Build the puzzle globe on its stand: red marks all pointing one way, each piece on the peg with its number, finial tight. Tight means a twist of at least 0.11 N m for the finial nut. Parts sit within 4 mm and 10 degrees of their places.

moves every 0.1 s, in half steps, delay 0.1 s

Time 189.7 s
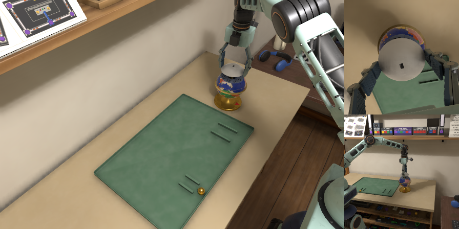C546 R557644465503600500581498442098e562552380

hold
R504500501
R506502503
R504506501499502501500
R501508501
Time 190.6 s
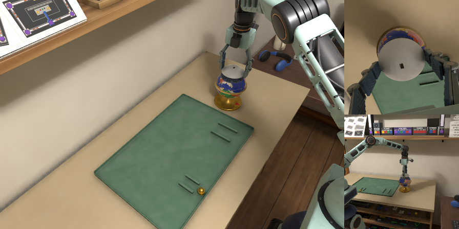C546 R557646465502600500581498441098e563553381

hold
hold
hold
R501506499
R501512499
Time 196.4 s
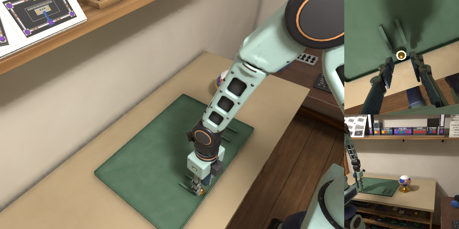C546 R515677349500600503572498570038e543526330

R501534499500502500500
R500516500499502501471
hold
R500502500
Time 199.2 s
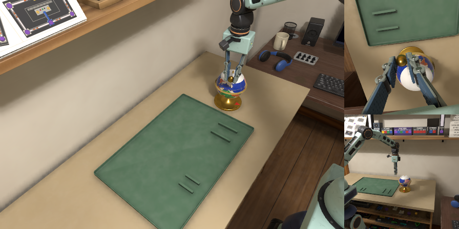C546 R549637445497600498411499546023e586534373

R526506580503454500500
R516506550503470500500
R504502523
R500498508501496501500
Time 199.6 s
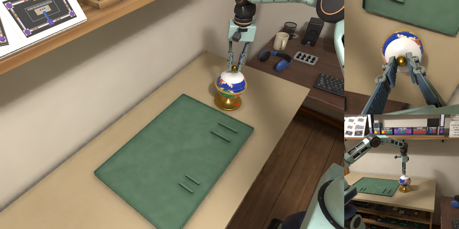C546 R556639462498600497401498513023e588548384

hold
hold
R499504499501500499500
R497508500
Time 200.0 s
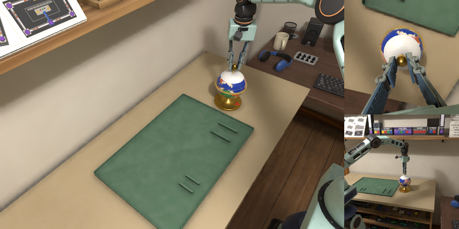C546 R556639463497600498401498511023e588549385

R496510502
R499510501
R501508501
R500508500
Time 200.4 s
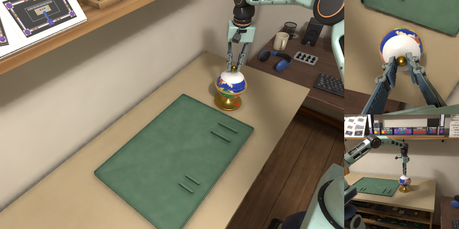C546 R555641464498600498401498511023e587549385

R499508501
R499506501
R500504503
hold
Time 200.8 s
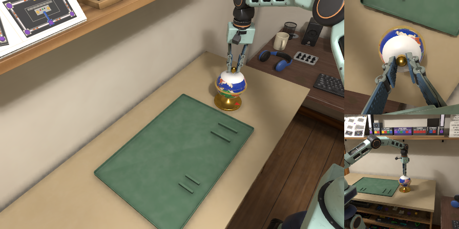C546 R555642464498600498401498511023e587550385

hold
R499504501501528501500
R499504501501560501500
R499504501500586500500
R499504501500604500500
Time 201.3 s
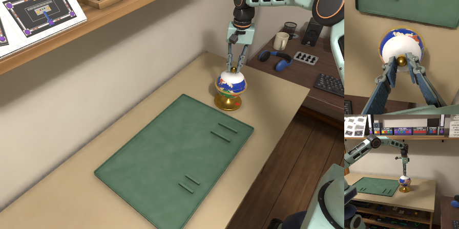C546 R555642464498600499405498531023e586549385

R500504503500612500500
R500504503500614500500
R500504503501614499500
R500504503501614499500
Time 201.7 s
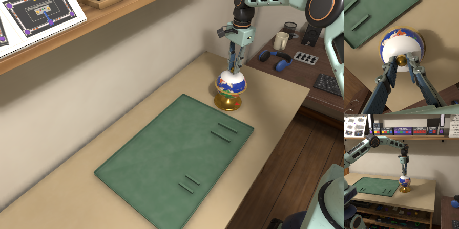C546 R555642465497600501456498590023e582549384

R502504504500612500500
R502504504500612500500
R502504504501612499500
R502504504501614499500
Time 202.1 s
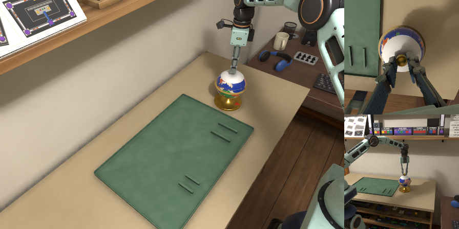C546 R556642465499600502537498593023e577549383

R503506503501614499500
R503506503501614499500
R500506503501614499500
R500506503501614499500
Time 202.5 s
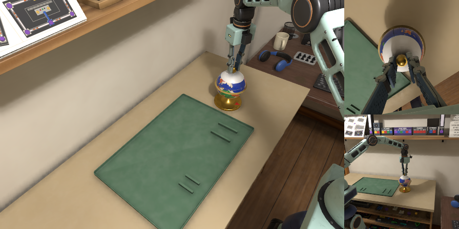C546 R556642466501600502594498534023e573549382

R500506503501612499500
R500506503501614499500
R499506501501612499500
R499506501501612499500
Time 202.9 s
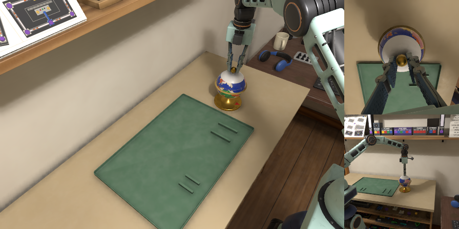C546 R557642465503600501588498452023e568550381

R499504501500614500500
R499504501500614500500
R497504500501612499500
R497504500501614499500
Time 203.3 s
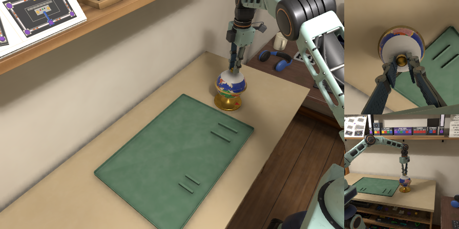C546 R557642464502600498523498403023e564551380

R497504500500614500500
R499504501500610500500
R499504501501594499500
R497504503501572499500
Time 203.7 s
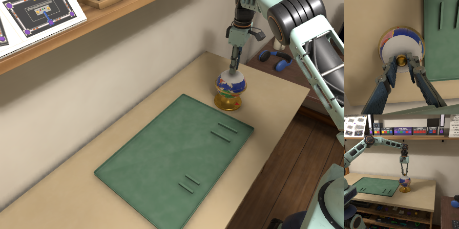C546 R557642463501600497443498418023e559553379

R497504503500542500500
hold
hold
R499500501
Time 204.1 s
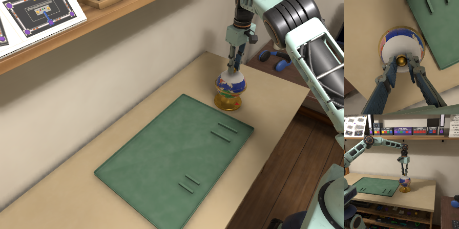C546 R556642463500600497419498442023e558554379

hold
hold
hold
R500500500
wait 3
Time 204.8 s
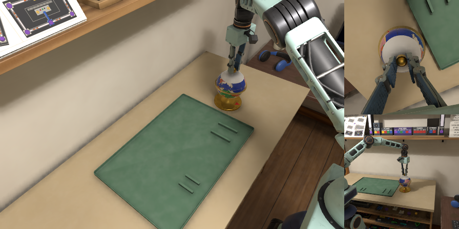C546 R556642463500600497419498442023e558554378

R500500500500500500514
R500500500500500500513
hold
hold
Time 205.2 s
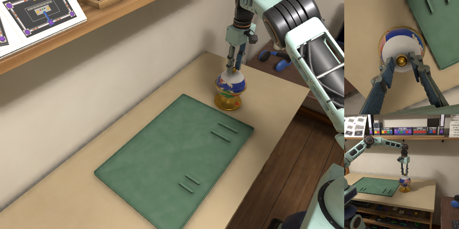C546 R556642463500600497419498442036e558554378

hold
R500502500500484500500
R500504503500458500500
R500504503500430500500
R499502501500408500500
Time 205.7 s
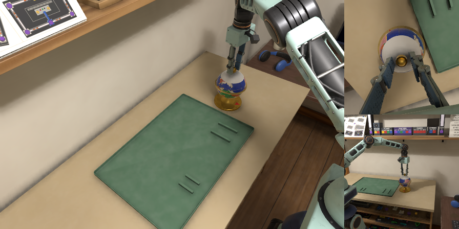C546 R556643463500600497428498431036e558554379

R500500500500398500500
R500500500500394500500
R500500500499396501500
R500498500499396501500
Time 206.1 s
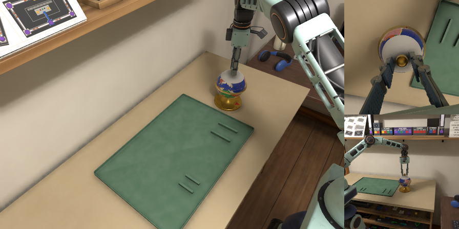C546 R557643464502600498493498400036e562552379

R500498500500394500500
R500500500500392500500
R500500500500394500500
R500500500499394501500
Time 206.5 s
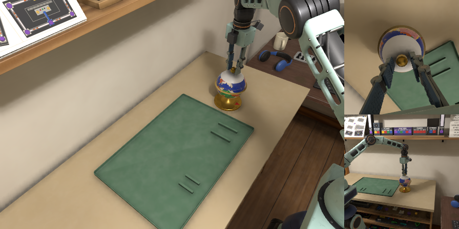C546 R557643464503600500566498425036e566550380

R500500500499396501500
R499500501500394500500
R499500501500394500500
R500500500500394500500
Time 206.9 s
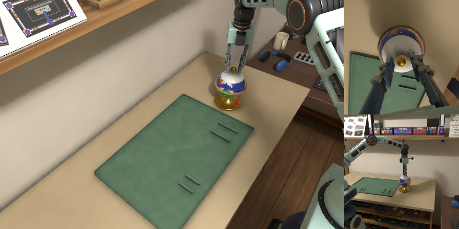C546 R557643465502600502600498494036e571549381

R503502500500394500500
R501502499500396500500
R499500499500396500500
R500500500500394500500
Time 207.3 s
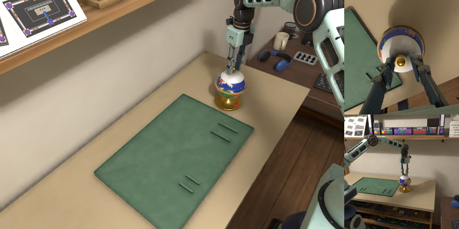C546 R556643466501600503574498567036e575549382

R500500500499394501500
R500500500499394501500
R500500500500394500500
R500500500500396500500
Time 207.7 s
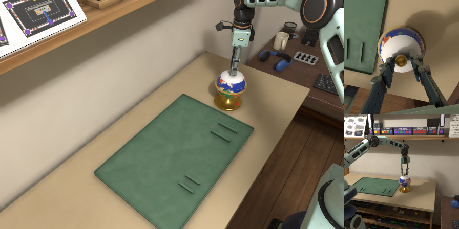C546 R556643465498600502504498600036e580549384

R500500500500396500500
R500500500500396500500
R500500500500406500500
R500500500500424500476
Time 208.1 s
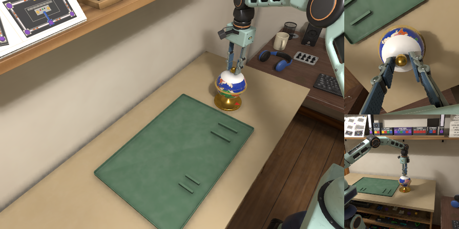C546 R555643465497600500431498573036e584550385

R500500500501450501500
R500500500500478500500
R500500500500496500500
hold
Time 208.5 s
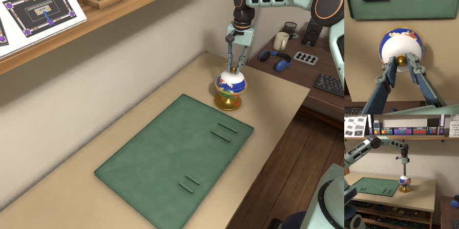C546 R555643464498600499409498541024e586550385

hold
hold
R500498500500516500500
R500498500500542500500
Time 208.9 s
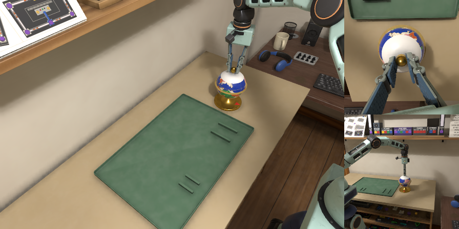C546 R555643464498600499409498541023e586550385

R500498500500570500500
R500498500500592500500
R500498500500602500500
R499498501500606500500
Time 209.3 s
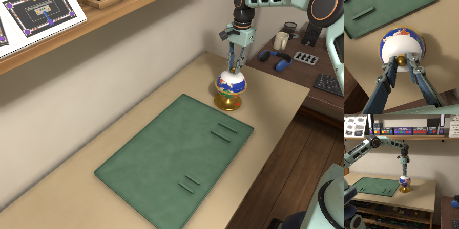C546 R555643465497600500439498579023e584549385

R499498501500608500500
R499498501500606500500
R499498501500606500500
R499498501500606500500
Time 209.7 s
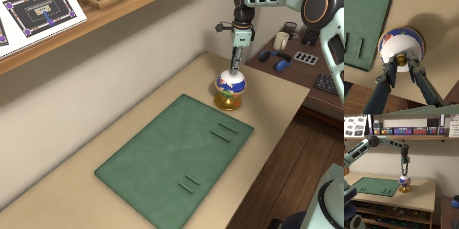C546 R556643465498600502514498599023e579549383

R499498501500606500500
R499498501500606500500
R499500501500608500500
R500500503500606500500
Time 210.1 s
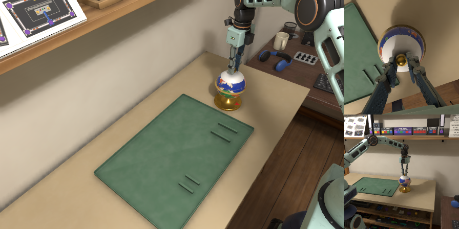C546 R556643465500600502581498559023e575549382

R500500503500608500500
R500500503500606500500
R501500501500608500500
R501500501500608500500
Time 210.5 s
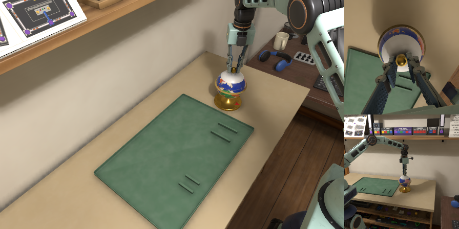C546 R557643465502600501599498484023e570549381

R501498501500606500500
R501498501500606497500
R501498501499606499500
R501498501500608500500
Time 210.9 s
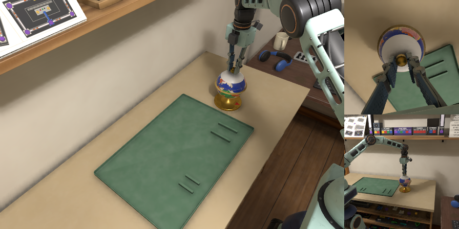C546 R557643464502600499557498418023e566550380

R501498501500606497500
R503498500500606497500
R503498500500608500500
R503498500500608500500
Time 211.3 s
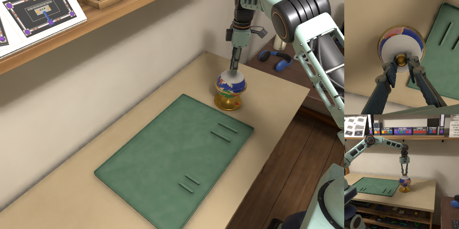C546 R557643464501600497481498402023e562552379

R503498500499606499500
R501498499499606499500
R501498499499596499500
R501498499499578499500
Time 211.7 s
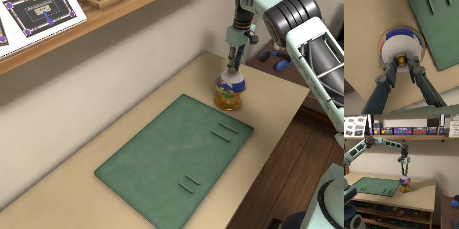C546 R556643464499600497416498446023e558554379

R501498499500550500500
R501498499500522500500
hold
hold
